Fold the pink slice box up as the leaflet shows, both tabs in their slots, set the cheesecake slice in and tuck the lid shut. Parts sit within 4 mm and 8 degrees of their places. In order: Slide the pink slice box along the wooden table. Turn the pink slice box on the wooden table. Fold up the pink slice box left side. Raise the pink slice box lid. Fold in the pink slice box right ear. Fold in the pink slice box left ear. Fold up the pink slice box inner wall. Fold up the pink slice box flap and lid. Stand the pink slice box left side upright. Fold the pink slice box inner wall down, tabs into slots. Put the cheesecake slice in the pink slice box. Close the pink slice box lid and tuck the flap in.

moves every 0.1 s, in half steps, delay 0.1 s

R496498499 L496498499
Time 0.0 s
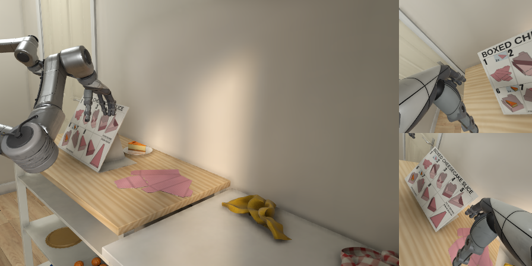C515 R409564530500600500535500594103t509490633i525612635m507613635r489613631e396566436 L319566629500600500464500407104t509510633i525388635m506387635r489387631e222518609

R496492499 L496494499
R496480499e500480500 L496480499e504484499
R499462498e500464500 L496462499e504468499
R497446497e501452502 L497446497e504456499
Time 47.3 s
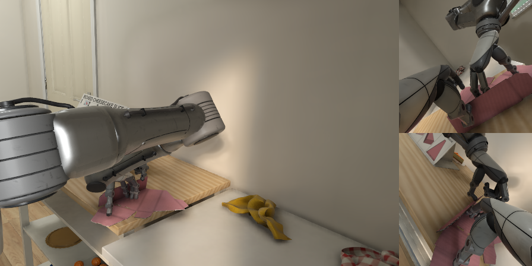C515 R441626481501600501536499593103t509490633i525612635m506613635r489613631e501537417 L452615503536589472430546555026t515477622i517418624m507453580r489457572e346572485

L486472513516498519500t500501500
L498476521517488525500t500501500
L517488525516474530500t500502500
L534500541516452534500t500503500
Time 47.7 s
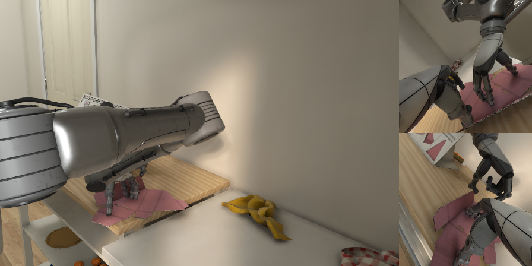C515 R441626481501600501536499593103t509490633i525612635m506613635r489613631e501537417 L451612507522596484419527553027t515479622i517418624m507453580r489457572e345564488

L546504551516434534500e525444516
L549504544514428534500e535444512
L548504528512428532500
L548508507508432533500
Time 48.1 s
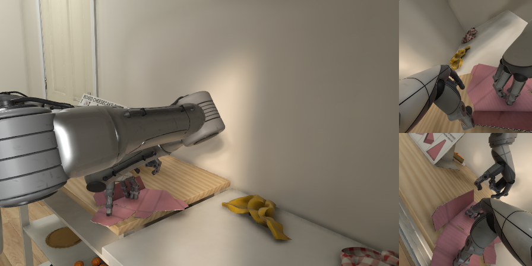C515 R441626481501600501536499593103t509490633i525612635m506613635r489613631e501537417 L459613516501600498401501510029t515481622i517418624m507453580r489457572e352553491

Rm502504501 L554516496504436534500
L561524487498440533500
L566530482494440534500
L558530483491448530500
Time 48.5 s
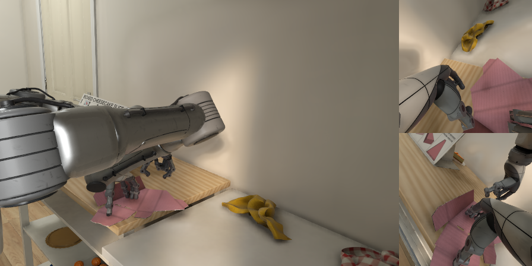C515 R441626481501600501536499593103t509490633i525612635m506613635r489613631e501537417 L469617514479597491408477468029t515481622i517418624m507453580r489457572e372551488

L544526486492458524500
L523516492496476513500
hold
hold
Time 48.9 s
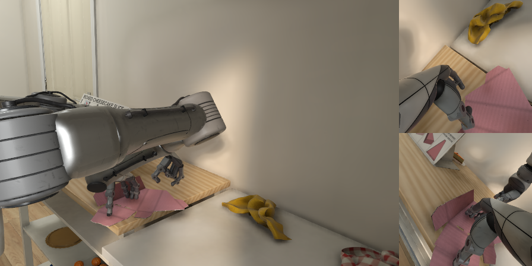C515 R441626481501600501536499593103t509490633i525612635m507613635r489613631e501537417 L475621512471594482419466452029t515481622i517418624m507453580r489457572e385551483

Rm502505501 L498502500500500500500
hold
hold
L496516499
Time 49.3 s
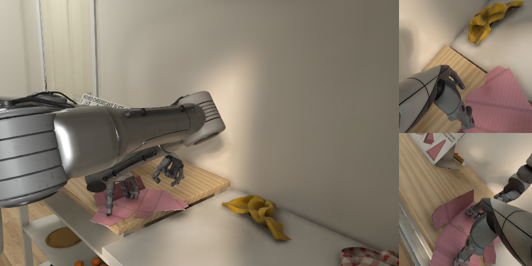C515 R441626481501600501536499593103t509490633i525612635m507613635r489613631e501537417 L475621512471594482419466452029t515481622i517418624m507453580r489457572e385551483

Rm501504501 L493530497500502500500
L491532498
L491522498500502500500
L489510494
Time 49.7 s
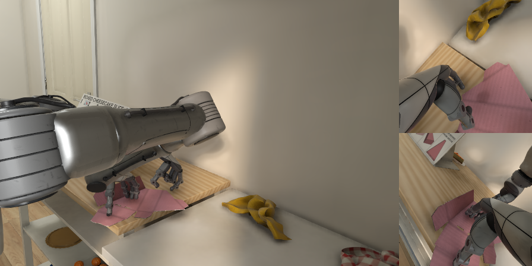C515 R441626481501600501536499593103t509490633i525612635m507613635r489613631e501537417 L474626512471594482419466453029t515481622i517418624m507453580r489457572e385555483

L484502491
L480500489
L482498491498500498500
L485492495493500495500e483494509
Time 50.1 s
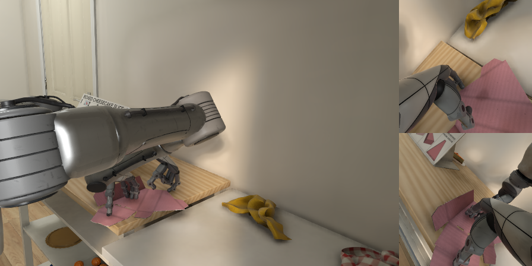C515 R441626481501600501536499593103t509490633i525612635m507613636r489613631e501537417 L471626510471594482418466453031t515481622i516414624m507453580r489457572e380555484

L486484501487500494500
L486476503479502496500i500507499
L487476506475504496500i500509498
L487476506475506496500i500512498
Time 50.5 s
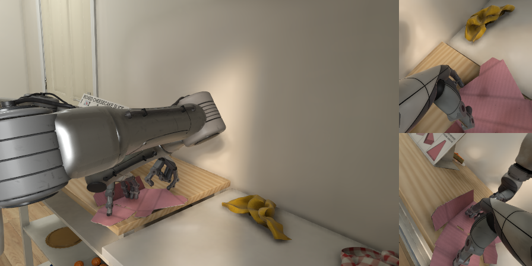C515 R441626481501600501536499593103t509490633i525612635m507613636r489613631e501537417 L469622510475592472416464459033t515481622i516410624m507453580r489457572e378553486

Rm500505500 L485476505473508497500i501513498
L480476504475510496500i502514497
L478480504477512494500i502515497
L476484504480512489500i502516497
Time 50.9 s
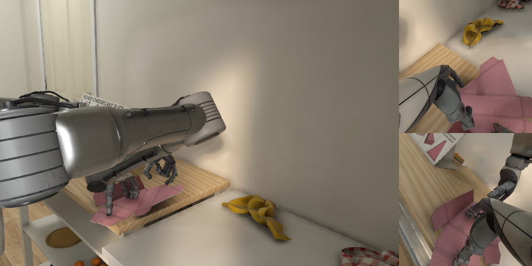C515 R441626482501600501535499594103t509490633i525612635m507613635r489613631e501537417 L467616512477587457412463472032t515481622i516412623m507453580r489457572e379552486

Rm499505501 L474490503479512488500i502516497
L470490501479516488500i502516498
L467492500480518489500i502515498
L465494500482520491500i501514499
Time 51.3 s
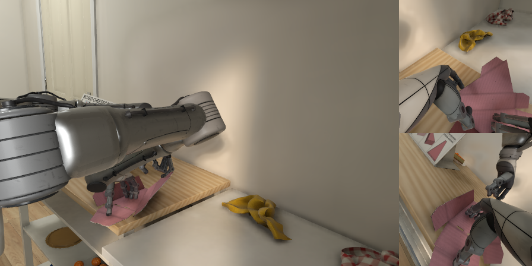C515 R441626482501600501535499594103t509490633i525612635m507612635r489613631e501537417 L463613513481584450406469484029t515481622i517420621m507453580r489457572e377553486

L465498500482524489500i501510501
L468498504485528486500i499500502
L469492508487528484500i498491502
Rm500501501 L471494507491528485500i498490502
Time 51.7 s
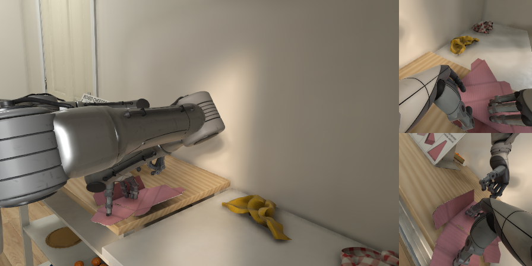C515 R441626482501600501535499594103t509490633i525612635m506616635r489613631e501537417 L456612515479581445403477504026t515481622i517426622m507453580r489457572e381554484

Rm500500501 L476490513497526486500i499492501e589480465
Rm500499501 L478498500497522492500e598482456
L483506485496514499500e567492467
Rm500499501
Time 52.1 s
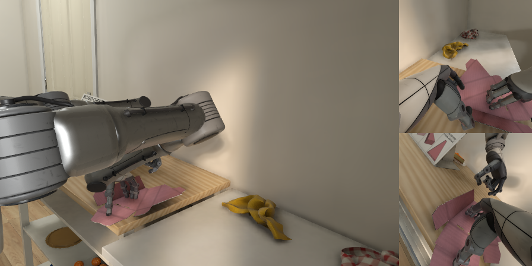C515 R441627482501600501535499594103t509490633i525612635m507616635r489613631e501537417 L452612516477581445403485518029t515481622i516418623m507453580r489457572e395551478

Rm499498501
Rm499497501
hold
Rm499496502
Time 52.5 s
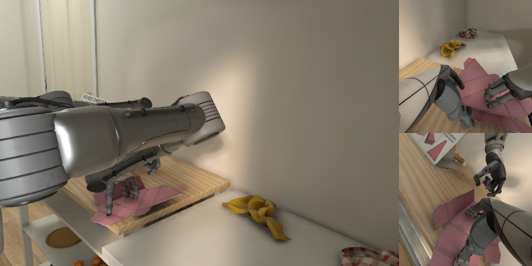C515 R441627482501600501535499594103t509489633i525612635m507615634r489613631e501537417 L452612516476581446403484519030t515481622i516418623m507453580r489457572e396551478

hold
Rm499495502 L505500493505496503500e466534512
L515500491509488506500e433562521
Rm499494503 L518500489512484508500e436560518
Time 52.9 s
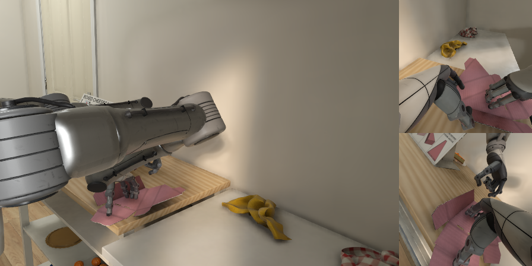C515 R441627482500600501535499594103t509489633i525612635m507615634r489613631e501537417 L454612516476582448403481515030t515481622i516418623m507453580r489457572e389557480

L522498488514480508500e463536509
Rm499494503 L545502488523468516500e482528499
Rm500493502 L570504485533454522500
L578510482535452524500
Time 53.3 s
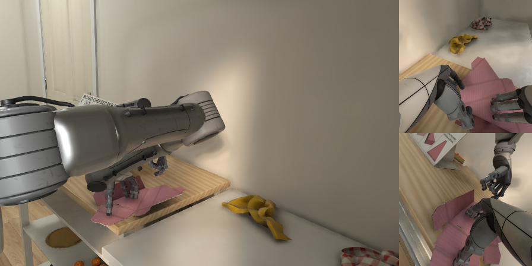C515 R441626482501600501535499594103t509490633i525612635m506615635r489613631e501537417 L463613514477587456405469490030t515481622i516418623m507453580r489457572e382564481

L566512484531460523500
Rm499493502 L545518488522474518500
L529522491511486516500
Rm499492502 L515528495503496514500
